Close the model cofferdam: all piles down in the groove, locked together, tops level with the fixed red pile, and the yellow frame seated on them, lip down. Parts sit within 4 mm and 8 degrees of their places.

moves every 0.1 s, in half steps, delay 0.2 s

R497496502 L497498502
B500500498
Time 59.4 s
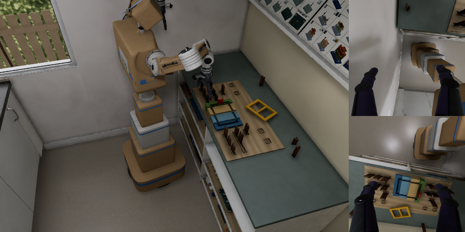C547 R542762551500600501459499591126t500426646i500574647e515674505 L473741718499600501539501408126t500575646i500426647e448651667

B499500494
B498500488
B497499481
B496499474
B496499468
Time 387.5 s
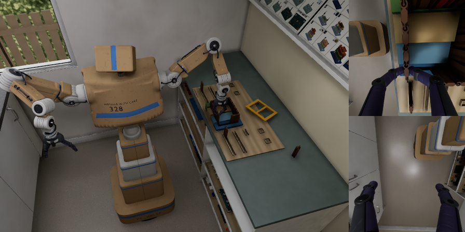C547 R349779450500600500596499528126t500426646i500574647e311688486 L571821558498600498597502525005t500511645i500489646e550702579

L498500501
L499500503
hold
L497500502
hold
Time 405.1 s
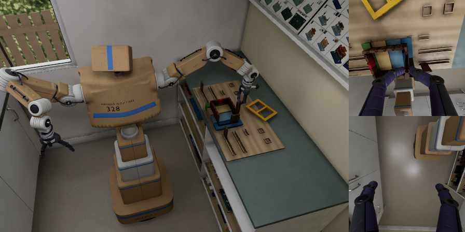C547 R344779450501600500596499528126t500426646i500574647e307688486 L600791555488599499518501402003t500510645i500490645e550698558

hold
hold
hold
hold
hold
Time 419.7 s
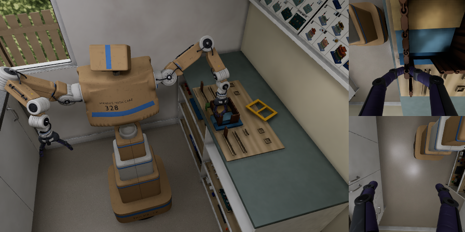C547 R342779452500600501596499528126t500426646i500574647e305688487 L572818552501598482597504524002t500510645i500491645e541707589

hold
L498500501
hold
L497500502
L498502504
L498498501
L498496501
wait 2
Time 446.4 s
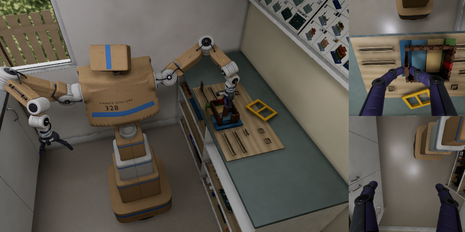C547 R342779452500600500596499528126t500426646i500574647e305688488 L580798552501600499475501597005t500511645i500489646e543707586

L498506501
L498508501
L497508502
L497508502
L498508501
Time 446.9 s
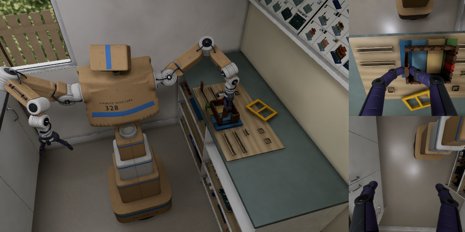C547 R342779452500600500596499528126t500426646i500574647e305688488 L580800552501600499475501597005t500511645i500489646e544708586

L498508501
L498508501
L498508501
L497508502
L496508500
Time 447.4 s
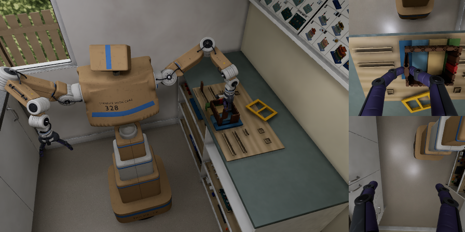C547 R342779452500600500596499528126t500426646i500574647e305688488 L580803552500600499475501597005t500511645i500489646e545709586

L497508499
L498508501
L498508501
L498508501
L498508501
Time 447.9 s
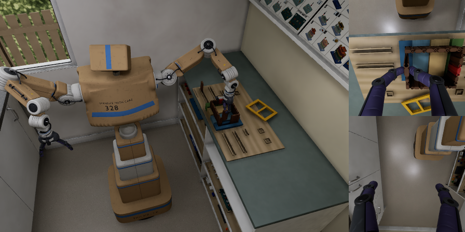C547 R342779452500600500596499528126t500426646i500574647e305688488 L580806552500600499475501597005t500511645i500489646e546711586

L498508501
L498508501
L498508501
L496508500
L496508500
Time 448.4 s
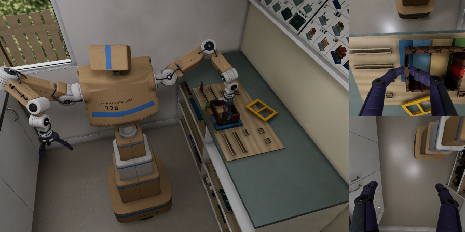C547 R342779452500600500596499528126t500426646i500574647e305688488 L580810552500600499475501597005t500511645i500489646e547713585

L497508502
L499508503
L498508501
L498508501
L498508501
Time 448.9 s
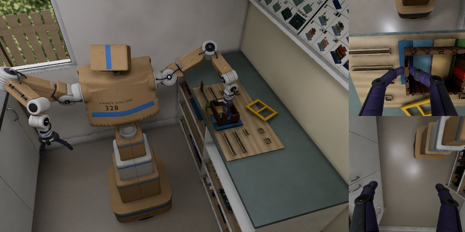C547 R342779452500600500596499528126t500426646i500574647e305688488 L580813552500600499475501597005t500511645i500489646e547714585

L497508502
L497506502
L497504502
hold
hold
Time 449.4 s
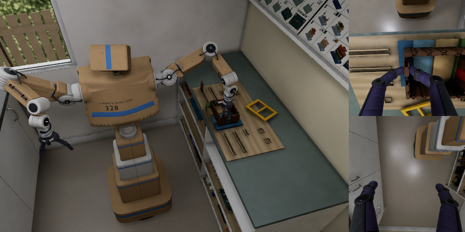C547 R343779452500600500596499528126t500426646i500574647e305688488 L580816552500600499475501597005t500511645i500489646e548715584

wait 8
L498498501
L498500501
L498500501
L498500501
L498500501
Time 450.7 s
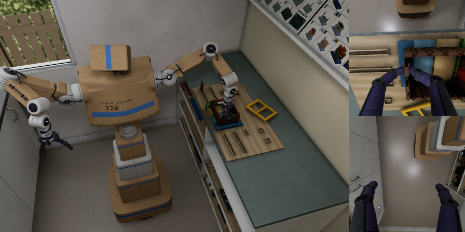C547 R342779452500600500596499528126t500426646i500574647e305688488 L580817552501600499475501597005t500511645i500489646e548715584

L497502502
hold
L498500501
L498500501
L498504501
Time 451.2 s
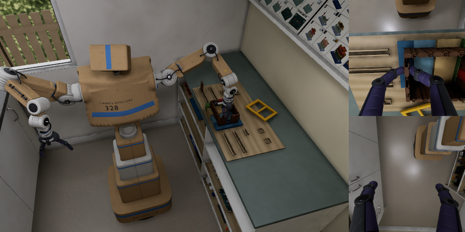C547 R343779452500600500596499528126t500426646i500574647e305688488 L580818552501600499475501597005t500511645i500489646e549716584

L498504501
L498504501
L497504502
L497504502
L497504502
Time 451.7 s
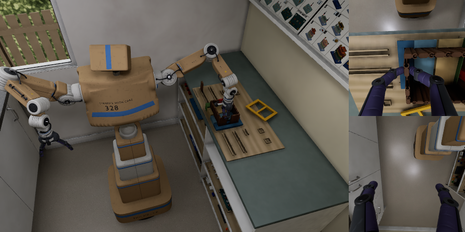C547 R343779452500600500596499528126t500426646i500574647e305688488 L580820552501600499475501597005t500511645i500489646e549717583

hold
L498500501
L498500501
L497500502
L497500502
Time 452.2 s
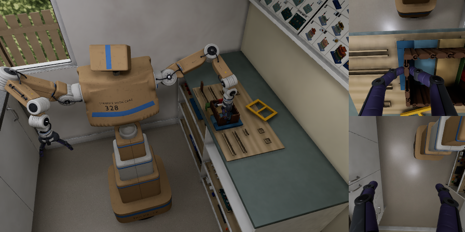C547 R342779452500600500596499528126t500426646i500574647e305688488 L580821552501600499475501597005t500511645i500489646e550717583

hold
L498498501
L498498501
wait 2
Lt500488495i500518492
Lt500498499i500503499
Lt500502500i500498500
Lt500504500i500497500
Lt500508500i500493500
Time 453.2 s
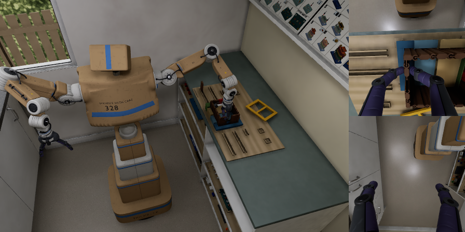C547 R342779452500600500596499528126t500426646i500574647e305688488 L580821552501600499475501597008t500512645i500488646e550718583

Lt500509500i500491500
L498498501t500506500i500493500
hold
hold
hold
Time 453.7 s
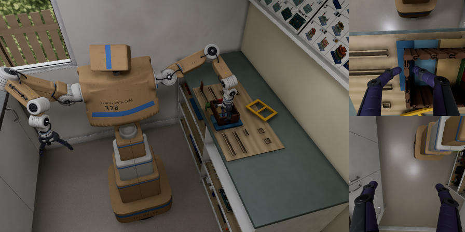C547 R343779452500600500596499528126t500426646i500574647e305688488 L580822552501600499475501597025t500521645i500479646e550718583

L497494502
L498488501
L498478501t500500501
L498470501
L497464502
L497462502
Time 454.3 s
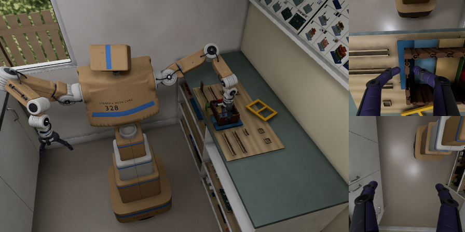C547 R343779452500600500596499528126t500426646i500574647e305688488 L580819552501600499475501597027t500522646i500478646e549717583

L497468502
L497480502
hold
hold
hold
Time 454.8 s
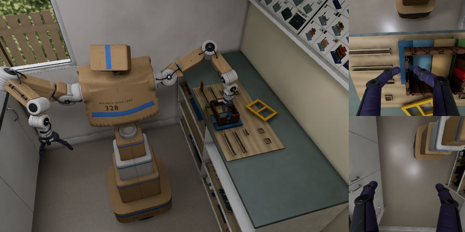C547 R342779452500600500596499528126t500426646i500574647e305688488 L579812552501600499475501597027t500522646i500478646e547713585

L498498501
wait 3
L491496517499508498500t500502500i500499501
L486496536500518500500
L481496558500526500500i500499500
L476498570500532500500
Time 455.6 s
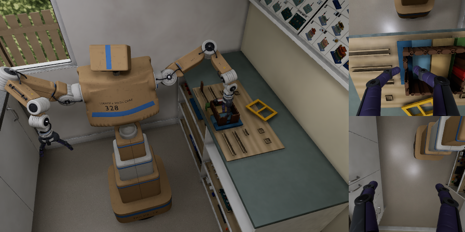C547 R343779452500600501596499528126t500426646i500574647e305688488 L579813554501600499479501598028t500523646i500478647e547713586

L473498572500536500500
L473498572500536500500
L472496575500536500500
L474496574500536500500
L474496574500536500500
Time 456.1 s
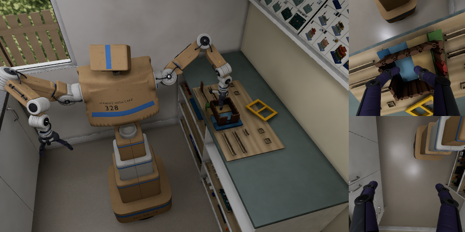C547 R342779452500600501596499528126t500426646i500574647e305688488 L573813571501600499509501600030t500524646i500477646e538706593

L474496574501536502500
L474498574501536502500
L474498574502536499500
L473498572500534500500
L474496574500534500500
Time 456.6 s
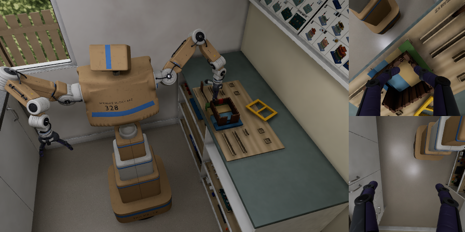C547 R342779452500600500596499528126t500426646i500574647e305688487 L566813592500600499544501590030t500524646i500477646e528701600

L474496574502534499500
L474496574502536499500
L473498572500538500500e487492505
L473498569500536500500e499490494
L474498571502536499500e504492491
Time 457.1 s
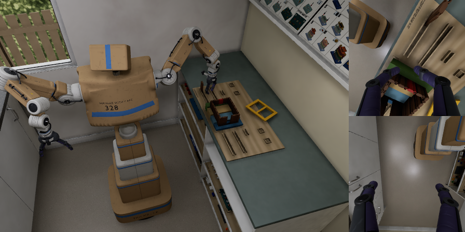C547 R342779452501600500596499528126t500426646i500574647e305688487 L560813611500600499571501571030t500524646i500477646e522699603

L474498571502534499500
L475496573502534499500
L475496573500536500500
L475498573500536500500
L475500568502534499500
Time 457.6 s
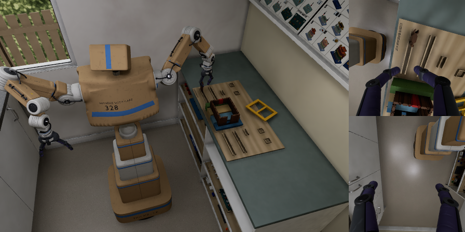C547 R342779452501600500596499528126t500426646i500574647e305688487 L553813630499600499590501544030t500524646i500477646e521699604

L480508553502526499500
L489514532502516499500
L496510514
hold
hold
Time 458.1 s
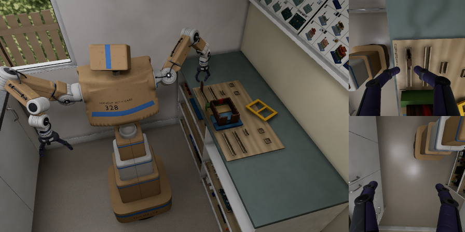C547 R342779452501600500596499528126t500426646i500574647e305688487 L549815641500600499597500525030t500524646i500477646e520703608

hold
hold
hold
L499498498
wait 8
L503502505500502500500
L506508510
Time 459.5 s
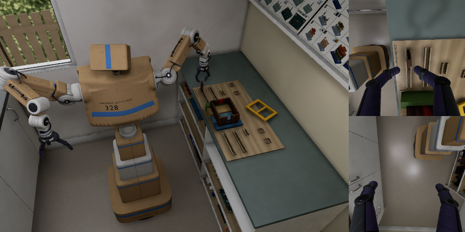C547 R342779452501600500596499528126t500426646i500574647e305688487 L549815641500600500597500526030t500524646i500477646e520704608

L505514509501502502500
L503516505
L501518502
L501516502
L498512501
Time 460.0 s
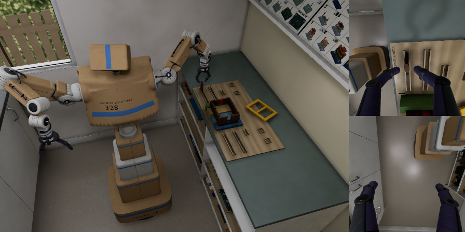C547 R342779452501600500596499528126t500426646i500574647e305688487 L551819643499600500597501524030t500524646i500477646e522707609

L497508499
hold
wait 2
Lt500494499i500504500
hold
Lt500494500i500504500
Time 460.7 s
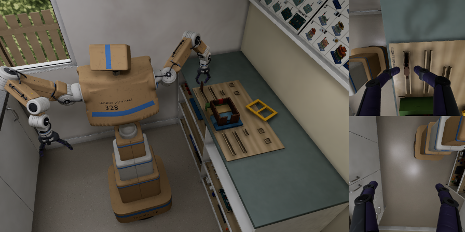C547 R342779452501600500596499528126t500426646i500574647e305688487 L551822643499600500597501524030t500524646i500477646e522710610

Lt500496500i500504500
Lt500496500i500504500
Lt500495500i500504500
Lt500495500i500504500
Lt500495500i500504500
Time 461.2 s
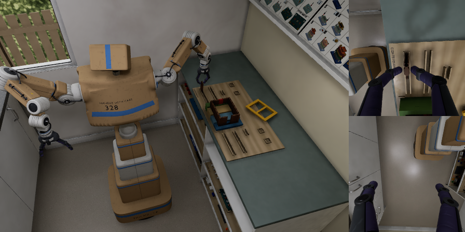C547 R342779452501600500596499528126t500426646i500574647e305688487 L551822643499600500597501524016t500516646i500483646e522710610

Lt500495500i500505500
Lt500497499i500506498
Lt500489495i500518492
Lt500482490i500528485
Lt500480488i500530483
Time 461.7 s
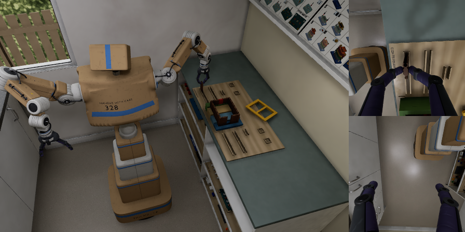C547 R342779452501600500596499528126t500426646i500574647e305688487 L551821643499600500597501524009t500511647i500486647e522710610

Lt500479489
Li500530483
Lt500481490
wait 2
L498474501
L498450501
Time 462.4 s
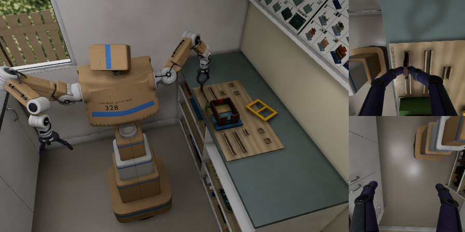C547 R342779452501600500596499528126t500426646i500574647e305688487 L551822643499600500597501524005t500509645i500487646e522710610

L497424499
L498410497
L503404489497496499500
L508412479497488499500
L517440458498478501500e502454457
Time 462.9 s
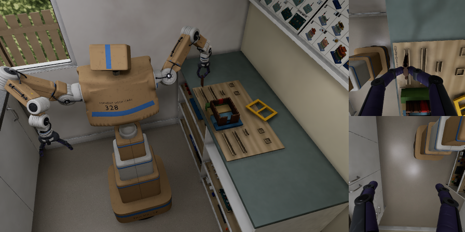C547 R342779452500600500596499528126t500426646i500574647e305688487 L551803643499600500597500525005t500509645i500487646e519697604

L526470438500470500500
L531490426500464500500e517476462
L531496426498462501500
L531498426498464501500
L529498427497464499500
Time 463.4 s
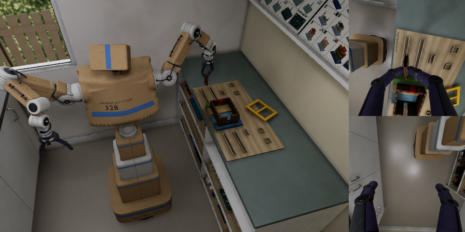C547 R342779452500600500596499528126t500426646i500574647e305688487 L557795627499600500586501551005t500509645i500487646e521688594

L527498428499464498500e517490467
L527498431499464498500
L529500427498464501500
L530500429498464501500
L530500429500464500500
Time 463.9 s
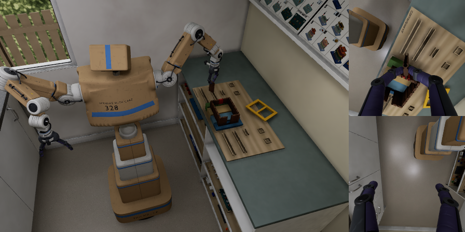C547 R342779452500600500596499528126t500426646i500574647e305688488 L565795608499600500565500576005t500509645i500487646e525685587

L530500429499462498500
L527500428497464499500
L526498429497464499500
L527498428500464500500
L528500430500464500500
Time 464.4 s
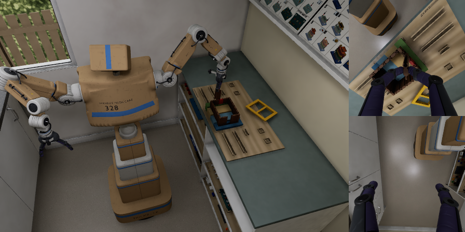C547 R342779452500600500596499528126t500426646i500574647e305688488 L573796591499600499540501592005t500509645i500487646e528686583

L529500432499464498500
L529498432499464498500
L528498430500464500500
L528498430497464499500
L527500431497464499500
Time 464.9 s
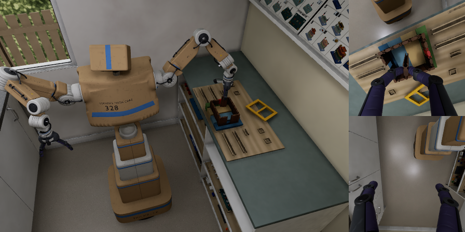C547 R342779452500600500596499528126t500426646i500574647e305688488 L581796572500600500507500600005t500509645i500487646e534688578

L525500432499464498500
L521500446500472500500
L515498463500480500500
L508498482499490498500
hold
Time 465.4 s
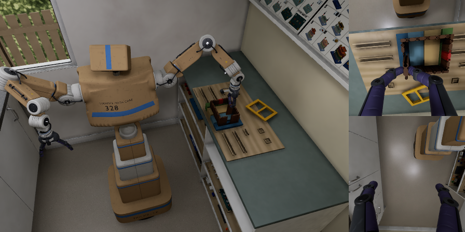C547 R343779452500600500596499528126t500426646i500574647e305688488 L587797556500600500478500598005t500509645i500487646e541693572

hold
hold
hold
hold
L497496502
L498494504
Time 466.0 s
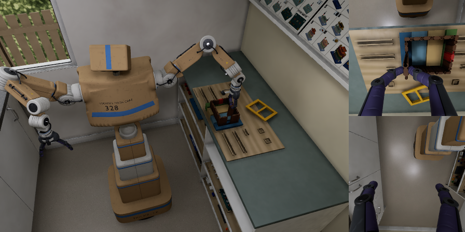C547 R342779452500600500596499528126t500426646i500574647e305688488 L588797554500600499475501597005t500509645i500487646e542694571

hold
hold
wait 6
L494496501496502500500
L490494503493502500500
hold
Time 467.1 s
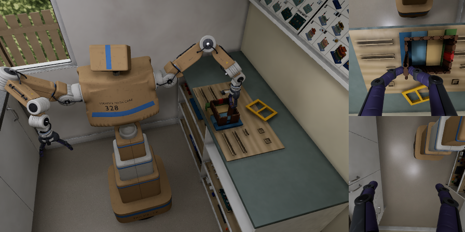C547 R342779452500600500596499528126t500426646i500574647e305688488 L588797554501600499476501597005t500509645i500487646e542694571

hold
hold
hold
hold
hold
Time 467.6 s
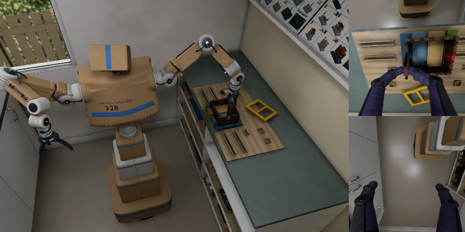C547 R342779452500600500596499528126t500426646i500574647e305688488 L587796554501600496476504597005t500509645i500487646e541694573

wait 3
L498496501500502500500
hold
L498498501
hold
L497500502
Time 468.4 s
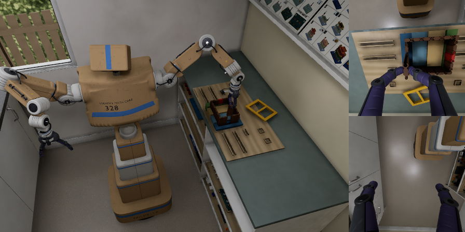C547 R342779452500600500596499528126t500426646i500574647e305688488 L587796554500600496477504597005t500509645i500487646e541694573

hold
L498500501
L498500501
L498502501
L497504502
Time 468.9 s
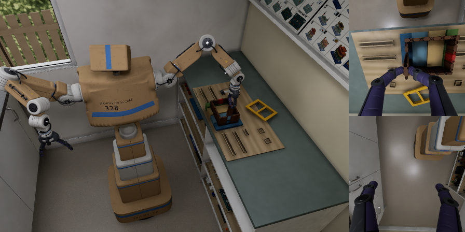C547 R342779452500600500596499528126t500426646i500574647e305688488 L587797554500600496477504597005t500509645i500487646e541694573

L497504502
L497506502
L499506503
L499508503
L497508502
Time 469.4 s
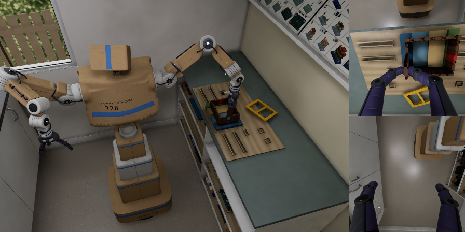C547 R342779452500600500596499528126t500426646i500574647e305688488 L587799554500600496477504597005t500509645i500487646e543695573

L497508502
L498508501
L498508501
L497508502
L497508502
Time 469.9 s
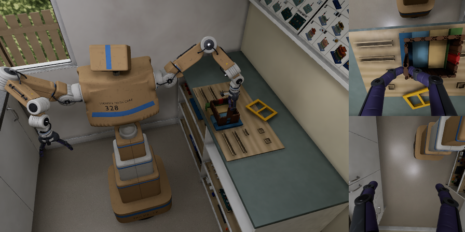C547 R342779452500600500596499528126t500426646i500574647e305688488 L587802554500600496477504597005t500509645i500487646e544697573

L497508499
L497508499499498498500
L497508502
L497508502
L497508502
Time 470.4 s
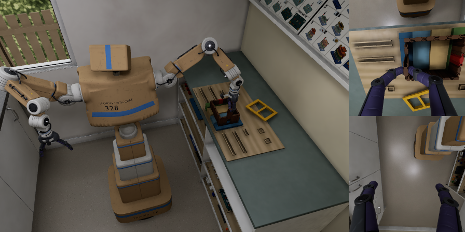C547 R343779452500600500596499528126t500426646i500574647e305688488 L587805554501600496477504597005t500509645i500487646e545699573

L497508502
L497508502
L499508503
L499508503
L497508502
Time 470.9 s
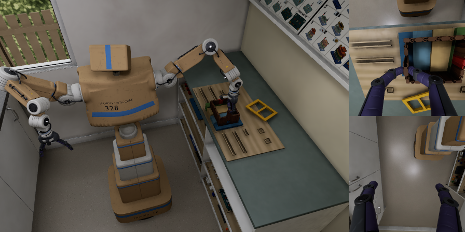C547 R343779452500600500596499528126t500426646i500574647e305688488 L587808554501600496476504597005t500509645i500487646e546701574

L497508502
L497508502
L498508501
L497508499
L496508500
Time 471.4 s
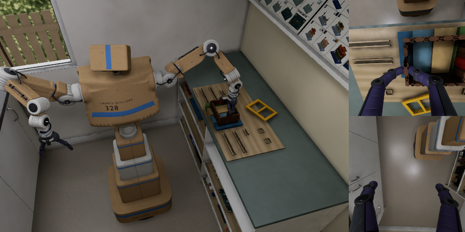C547 R342779452500600500596499528126t500426646i500574647e305688488 L587811555501600496476504597005t500509645i500487646e547703574

L497508502
L498508501
L498506501
L498504501
L497502502
